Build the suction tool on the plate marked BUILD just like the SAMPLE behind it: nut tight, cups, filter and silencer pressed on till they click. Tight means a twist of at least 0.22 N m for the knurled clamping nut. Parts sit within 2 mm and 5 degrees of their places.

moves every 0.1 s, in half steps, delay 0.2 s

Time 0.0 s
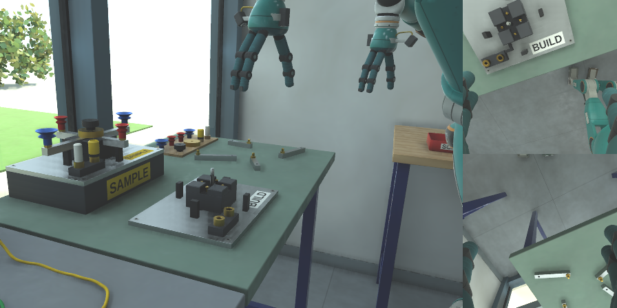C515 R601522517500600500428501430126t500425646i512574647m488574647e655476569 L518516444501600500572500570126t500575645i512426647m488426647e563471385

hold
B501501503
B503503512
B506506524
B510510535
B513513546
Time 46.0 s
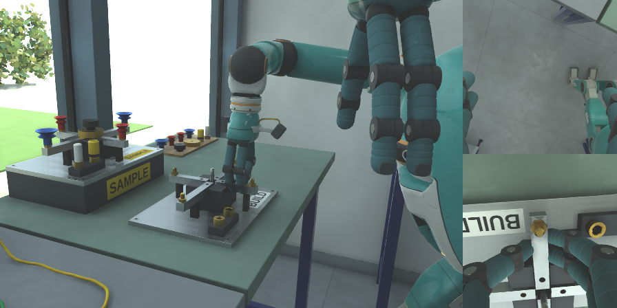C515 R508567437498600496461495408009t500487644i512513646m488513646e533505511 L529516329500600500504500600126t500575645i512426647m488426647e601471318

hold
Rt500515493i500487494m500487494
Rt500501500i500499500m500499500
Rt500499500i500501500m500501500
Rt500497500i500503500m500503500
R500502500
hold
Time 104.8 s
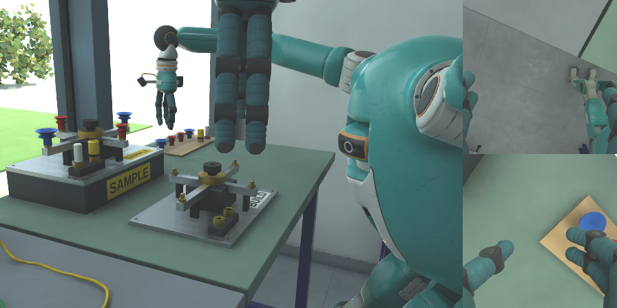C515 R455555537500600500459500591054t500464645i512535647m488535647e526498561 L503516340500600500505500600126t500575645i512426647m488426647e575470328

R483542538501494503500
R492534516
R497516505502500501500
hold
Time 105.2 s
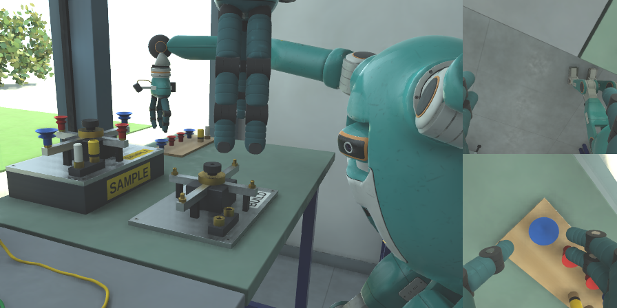C515 R449562552500600499454501589054t500464645i512535647m488535647e523503560 L503516340500600500505500600126t500575645i512426647m488426647e575470328

hold
hold
R500504500t500501500i500499500m500499500
R503522499t500503500i500498500m500498500
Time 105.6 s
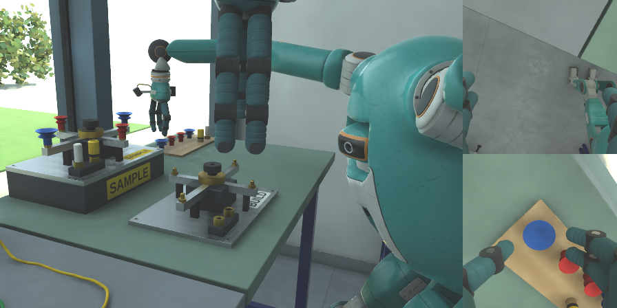C515 R448564552500600500454500589054t500464645i512535647m488535647e523504560 L503516340500600500505500600126t500575645i512426647m488426647e575470328

R505542498t500508499i500494499m500494499
R503546499t500503500i500498500m500498500
R500538500t500499500
R500522500t500497501
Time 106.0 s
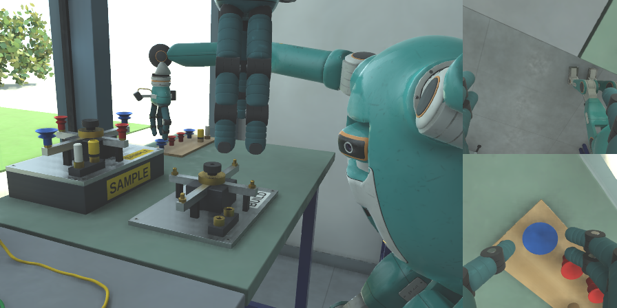C515 R449567552500600500454500589051t500465645i512534647m488534647e524506560 L503516340500600500505500600126t500575645i512426647m488426647e575470328

Rt500498500
R500500500
Rt500504500i500496500m500496500
Rt500505500i500495500m500495500
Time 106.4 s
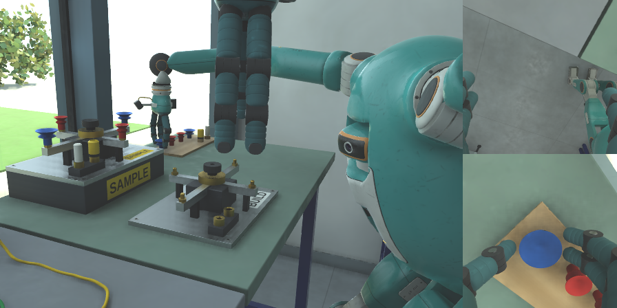C515 R449574552500600500454500589048t500466645i512532647m488532646e524508561 L503516340500600500505500600126t500575645i512426647m488426647e575470328

hold
Rt500505500i500495500m500495500
Rt500505500i500495500m500495500
Rt500505500i500495500m500495500
Rt500505500i500495500m500495500
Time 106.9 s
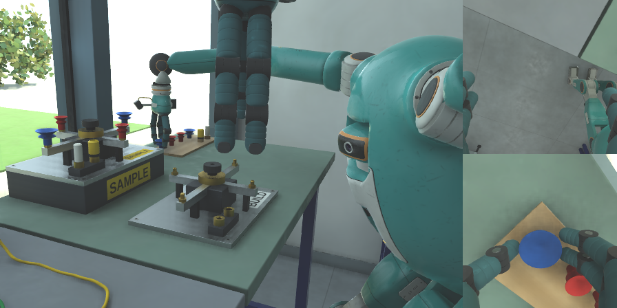C515 R449574552500600500454500589039t500471645i512527646m488527646e524508561 L503516340500600500505500600126t500575645i512426647m488426647e575470328

Rt500505500i500495500m500495500
Rt500505500i500495500m500495500
Rt500506498i500496499m500496499
Rt500518493i500486495m500487495
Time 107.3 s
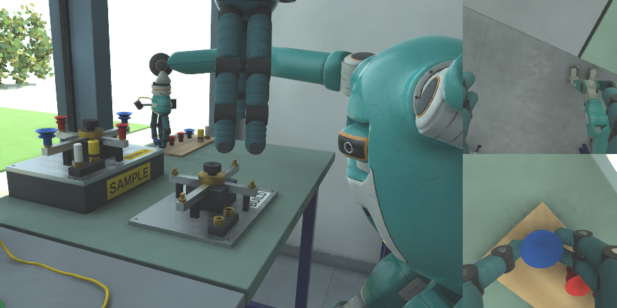C515 R449574552500600500454500589028t500477646i512522647m488522647e524508561 L503516340500600500505500600126t500575645i512426647m488426647e575470328

Rt500529485i500477490m500478490
R500498500t500531483i500475489m500475489
R500490500t500530484i500474489
R500478500
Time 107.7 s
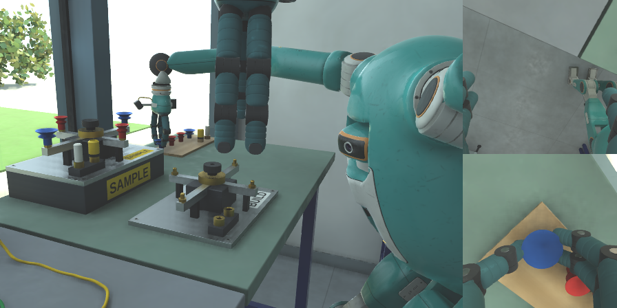C515 R449574552500600500454500589022t500481644i512520646m488519645e524508561 L503516340500600500505500600126t500575645i512426647m488426647e575470328

R500466500t500527487m500477491
R500462500
R500474500
hold
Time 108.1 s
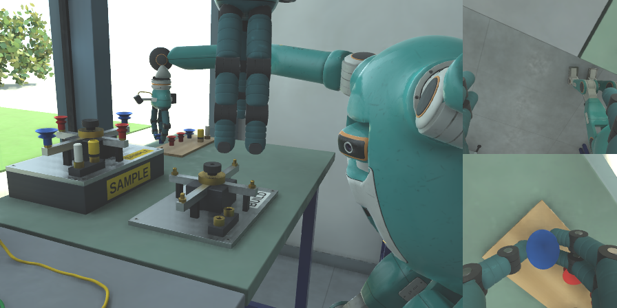C515 R449569552500600500454500589015t500484643i512517645m488516645e524506561 L503516340500600500505500600126t500575645i512426647m488426647e575470328

hold
hold
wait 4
R504486484500498500500
R507474463e503478499
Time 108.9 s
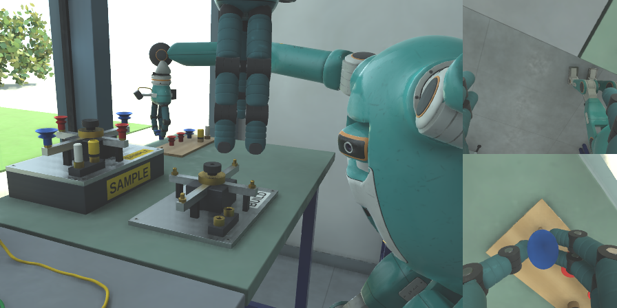C515 R449567552500600500454500589014t500485643i512517645m488515645e524505561 L503516340500600500505500600126t500575645i512426647m488426647e575470328

R514470437499496502500e504470500
R522476417500494500500e504480500
R525478398502494501500e499482493
R528484388502494501500e492486485
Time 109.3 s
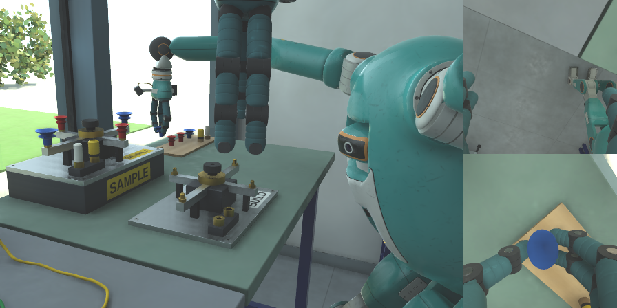C515 R451562542499600500452500588014t500485643i512517645m488515645e525501561 L503516340500600500505500600126t500575645i512426647m488426647e575470328

R527480381499492502500e487484478
R528488382499492502500e481486470
R527488381499492502500
R527482381499492502500
